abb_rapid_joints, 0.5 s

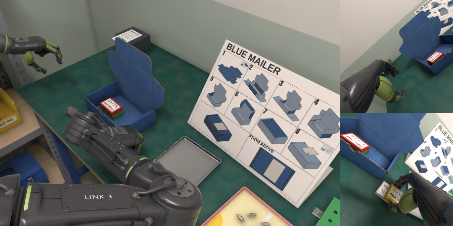R joints 64 38 -92 122 24 -91 97, 429 -111 835, 3 -1 -100, 98 -17 3, 41, tips 15 18 124, 23 75 125, 6 74 125, -9 41 57, -21 40 52. L joints 8 49 0 122 51 -59 6, 488 284 951, 35 -13 -93, -87 32 -37, 46, tips 15 -16 124, 24 -77 125, 6 -77 125, -10 -40 66, -21 -39 59. Torso joints 413. Base. Camera 84 -545 1506, 57 45 -69, 61 -79 0
T_ROB_R: MoveAbsJ [63.6,37.6,-91.6,122.2,24.0,-90.7,96.7], vmax, fine, tool0;
T_ROB_R: g_MoveTo 41.3;
T_ROB_R: Set_thumb [15.4,18.3,124.3];
T_ROB_R: Set_index [23.4,75.1,125.3];
T_ROB_R: Set_middle [6.3,74.2,125.0];
T_ROB_R: Set_ring [-9.5,40.5,57.2];
T_ROB_R: Set_little [-21.3,40.3,52.1];
T_ROB_L: MoveAbsJ [8.0,48.9,0.5,121.9,51.2,-59.5,6.1], vmax, fine, tool0;
T_ROB_L: g_MoveTo 46.3;
T_ROB_L: Set_thumb [14.7,-15.9,124.0];
T_ROB_L: Set_index [23.6,-77.4,125.5];
T_ROB_L: Set_middle [6.2,-77.0,125.1];
T_ROB_L: Set_ring [-10.0,-40.2,66.0];
T_ROB_L: Set_little [-21.4,-39.0,59.1];
Set_torso [413.2];
Set_base [0.0,0.0,0.0];

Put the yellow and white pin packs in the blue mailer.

T_ROB_R: MoveAbsJ [64.1,33.4,-91.1,120.0,24.8,-92.7,97.2], vmax, fine, tool0;
T_ROB_R: g_MoveTo 26.3;
T_ROB_R: Set_thumb [16.2,32.9,121.5];
T_ROB_R: Set_index [22.7,67.4,124.3];
T_ROB_R: Set_middle [6.1,66.6,123.2];
T_ROB_R: Set_ring [-10.1,43.2,55.7];
T_ROB_R: Set_little [-21.4,41.6,50.9];
T_ROB_L: MoveAbsJ [8.1,48.9,0.5,122.0,51.3,-59.5,6.2], vmax, fine, tool0;
T_ROB_L: g_MoveTo 46.0;
T_ROB_L: Set_thumb [15.4,-16.9,124.8];
T_ROB_L: Set_index [23.3,-77.5,124.8];
T_ROB_L: Set_middle [6.1,-77.0,125.1];
T_ROB_L: Set_ring [-10.0,-40.2,66.2];
T_ROB_L: Set_little [-21.2,-39.6,58.7];
Set_base [-0.2,-0.1,0.0];
